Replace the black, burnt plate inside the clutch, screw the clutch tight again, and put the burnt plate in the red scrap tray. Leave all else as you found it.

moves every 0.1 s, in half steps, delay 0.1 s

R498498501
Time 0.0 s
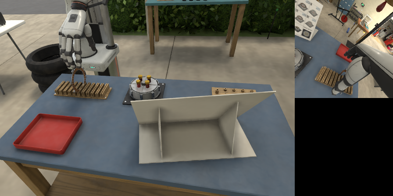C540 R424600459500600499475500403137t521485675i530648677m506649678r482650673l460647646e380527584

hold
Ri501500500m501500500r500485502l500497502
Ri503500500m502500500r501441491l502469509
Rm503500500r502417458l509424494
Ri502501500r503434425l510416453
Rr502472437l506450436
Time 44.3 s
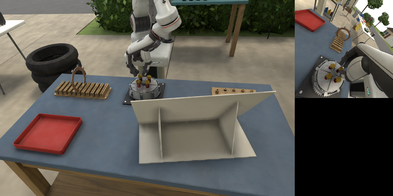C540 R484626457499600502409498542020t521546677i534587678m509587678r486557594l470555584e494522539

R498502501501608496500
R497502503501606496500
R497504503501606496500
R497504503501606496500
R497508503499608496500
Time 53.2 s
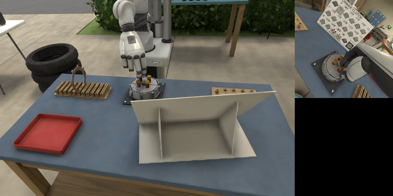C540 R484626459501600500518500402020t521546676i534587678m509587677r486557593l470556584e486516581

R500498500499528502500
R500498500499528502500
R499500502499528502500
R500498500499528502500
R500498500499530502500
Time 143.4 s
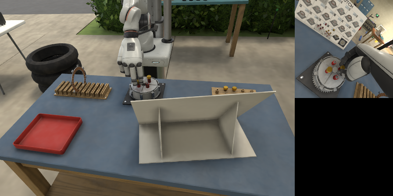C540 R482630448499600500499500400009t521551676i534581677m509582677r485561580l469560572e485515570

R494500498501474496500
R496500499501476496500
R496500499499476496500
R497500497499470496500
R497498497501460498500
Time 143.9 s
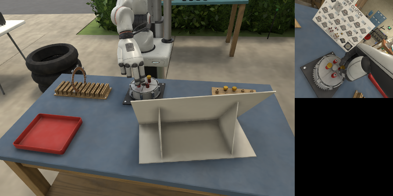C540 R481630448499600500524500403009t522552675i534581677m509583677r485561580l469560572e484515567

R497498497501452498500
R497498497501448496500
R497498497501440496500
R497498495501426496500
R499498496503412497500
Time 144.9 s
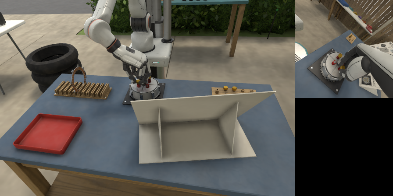C540 R481631447499600497600501509009t521552675i534581677m509583677r485561580l469560572e474526532

R502498499504478499500
R502498499
hold
Rt500517494i498492497m500492496
R502498501t500506498i499497499m500497499
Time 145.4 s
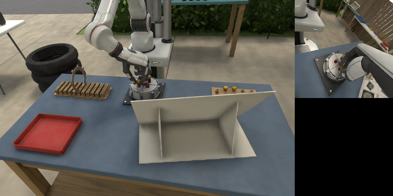C540 R481631447500600499593500537009t522552675i534581678m509583677r485561580l469560572e474530524

R499498502t500499500i500501500m500501500
Rt500499500i500501500m500501500
Rt500499500i500502500m500502500
Rt500499500
R501496502500508500500m500501500
R501488502500546500500t500499500
R501480504500586500500
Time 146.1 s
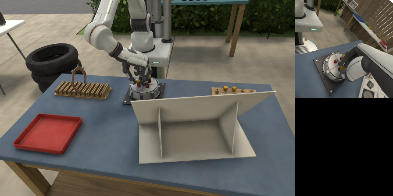C540 R481630447500600500595500530016t522548676i534585678m509586677r485561580l469560572e474530525

R498480506498606499500
R498486506498610501500i500501500r500500501l500500501
R501492504496602501500t500499500i500502500r500498506l500500504
R501494504496594501500t500498501m500501501r500498505l501497507
R501496504496584501500r500498509l502495506
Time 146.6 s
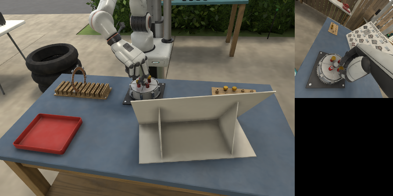C540 R481627447500600502580501440017t522548676i534586678m509586677r486559584l468560575e477519548

R501496504496566501500l501497505
R501498502495556503500r500499506l501498504
R501498502497554503500r500500503l501500503
R501498502499548502500r500500503l501500502
R499498502498538501500l500501502
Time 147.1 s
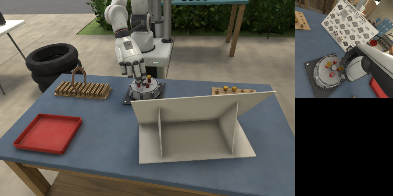C540 R481627448501600501533500406020t522546677i534587678m509587678r486557592l470555583e483516565

R499498502497530503500
R501498502499530502500
R502498501499530502500
R500498500499528502500
R500498500499528502500
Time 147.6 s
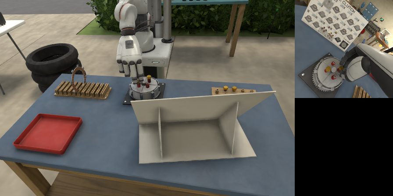C540 R481627448501600500503500400020t522546677i534587678m509587678r486557594l469556585e485515571

R499500502499530502500
R499500502499530502500
R500498500499530502500
R500498500499530502500
R500498500501532502500
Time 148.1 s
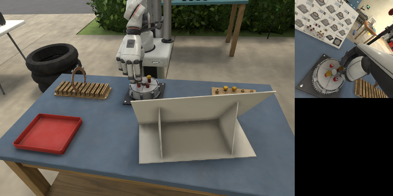C540 R482627448501600499473500404020t522546677i534587678m509587678r486557594l469556585e485515573

R499500502501532502500
R500500500499530502500
R500500500500534500500
R498500499502554501500
R498498499501572502500
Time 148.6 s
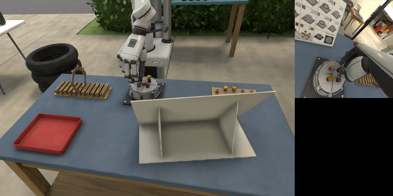C540 R482627448501600500439500420020t522546677i534587678m509587678r486557594l469556585e485515568

R501500498499582502500
R501500498501592502500
R500502500504598501500
R500502500502604501500
R500502500502608501500
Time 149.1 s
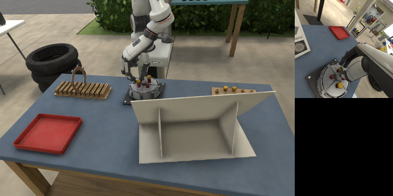C540 R482627447501600498401500486020t522546677i534587678m509587678r486557594l469556585e490518552

R500502500504608499500
R500502500505610497500
R500504500503610497500
R498504501502610499500
R497502503503610497500
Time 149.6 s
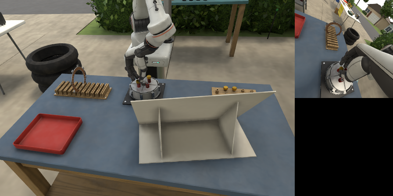C540 R482627447499600498437501578020t522546677i534587678m509587678r486557594l469556585e493530525

R498502501501608496500
R497504503499608496500
R497508503499610496500
R497512503499604496500
R497514503499596496500
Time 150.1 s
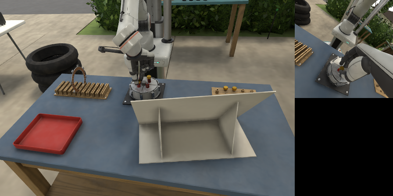C540 R481629447498600500533501594020t522546677i534587678m509587678r486557594l469556585e483538513

R499508502497558495500
R499500502
hold
hold
Rt500503500i500498500m500497500
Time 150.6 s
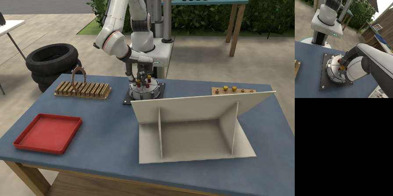C540 R481631447499600500564500577020t522546677i534587678m509587678r486557594l469556585e477536516

R502498501t500503499i499499500m500498499r500500499l501500499
Rt500507498i499497499m500496498r500500497l501500497
Rt501511497i499495499m500495498r500500496l501500496
Rt500508498i499496499m500497499r500500496l501501496
R499498502500494500500r500500496l501501496
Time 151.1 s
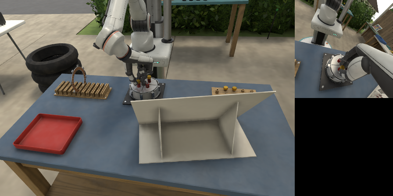C540 R481631446500600500563500577013t522550676i533585678m509584677r486557590l470556581e477536516

R499498502500456500500i499496499m500497499r500500496l501501497
R501498502500416500500t500508498r500501496l500501497
R503500503500398500500m500496499r500501496l500501497
R501500502499390502500t501510497i500495498r500501496l500501497
R501500502501388502500t501511496m500496498r500501496l500501497
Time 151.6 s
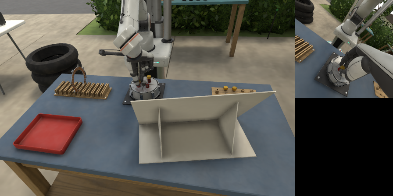C540 R482631447501600499507501600012t522550676i533584678m509583677r486558584l470558576e483538513

R501498502501390502500l500501497
R499498504501392502500t501512497i499495499m500495498r499502498
R498498506501388504500r499502498
R497498503499388504500
R497498503499390502500
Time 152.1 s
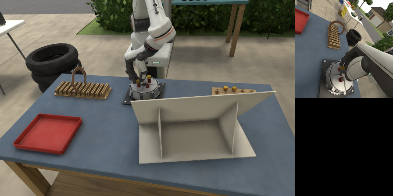C540 R482631447501600500418501557011t522550676i534583678m509582677r486560580l469559572e493529525

R497498503499390502500
R495500503499392502500
R495498503498392499500
R495500503498400499500
R497500503498406499500
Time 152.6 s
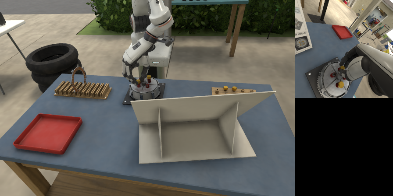C540 R482630447501600501408501461011t522550676i534582677m509582677r486560580l469559572e490518551

R497500503498416499500
R497500503496422499500
R495500503496440499500
R496500501497460497500
R496500501499470498500
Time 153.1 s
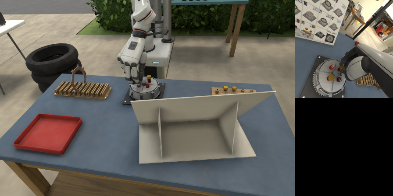C540 R482630448500600500455500411011t523550676i534583678m509582677r486560580l469559572e485515569

R498500501498472499500
R498500501498472499500
R498500501499470498500
R498500499501470498500
R498500499501472498500
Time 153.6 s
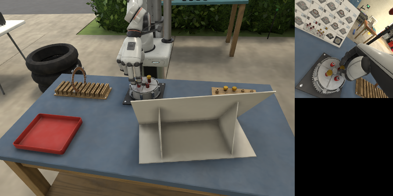C540 R482630448500600500481500402011t523551676i534583678m509582677r486560580l469559572e485515571

R498500499498472499500t499512496r500501499
R498500499498472499500
R498500499499474498500
R498500499501474498500
R498500499501472498500
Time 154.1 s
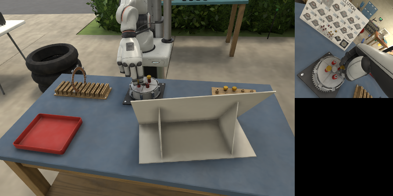C540 R481630448500600500506500400011t522551676i534583678m509582677r486561579l469559572e485515570

R498500499499472498500
R498500499499474498500
R498500499501468498500
R498500499501456498500
R499500498501448498500
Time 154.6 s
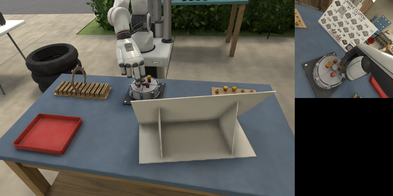C540 R481630448499600500535500406011t522551676i534583678m509582677r486561579l469559572e484516566

R499500498501446498500
R499500498501436498500
R499500498501420498500m500497499
R499500498501406496500
R501500498503398497500
